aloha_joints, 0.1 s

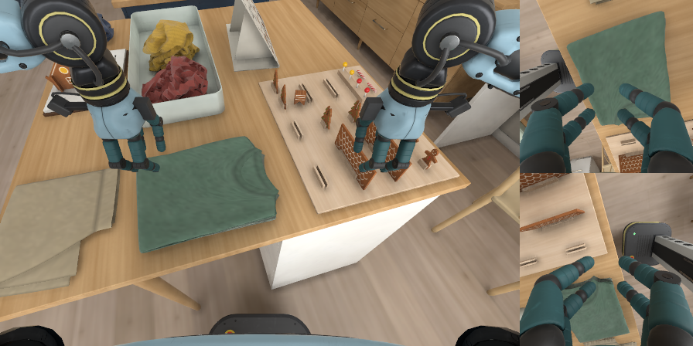R joints 94 58 -79 120 -81 101 63, 400 -202 240, 0 0 -100, -100 0 0, 28, tips 19 -22 132, 19 22 131, -19 22 131, -19 -22 131. L joints 127 56 -115 120 -70 86 58, 399 203 241, 0 0 -100, 100 -1 0, 29, tips 19 23 131, 19 -22 131, -19 -23 131, -19 23 131. Torso joints 731. Base. Head 0 55. Camera 125 0 580, 57 0 -82, 0 -100 0
[2.220, 0.986, -2.012, 2.102, -1.218, 1.494, 1.014, 0.26, 0.019, 0.023, 0.131, 0.019, -0.022, 0.131, -0.019, -0.023, 0.131, -0.019, 0.023, 0.131, 1.648, 1.017, -1.384, 2.097, -1.407, 1.766, 1.100, 0.25, 0.019, -0.022, 0.132, 0.019, 0.022, 0.131, -0.019, 0.022, 0.131, -0.019, -0.022, 0.131, 0.731, 0.000, 0.000, 0.000, 0.000, 0.961]

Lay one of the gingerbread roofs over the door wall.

[2.219, 0.987, -2.012, 2.101, -1.219, 1.494, 1.013, 0.26, 0.019, 0.023, 0.131, 0.019, -0.023, 0.131, -0.019, -0.023, 0.131, -0.019, 0.023, 0.131, 1.648, 1.016, -1.384, 2.096, -1.408, 1.766, 1.101, 0.25, 0.019, -0.021, 0.132, 0.019, 0.022, 0.131, -0.019, 0.022, 0.131, -0.019, -0.022, 0.131, 0.731, 0.014, -0.059, 0.005, -0.002, 0.960]
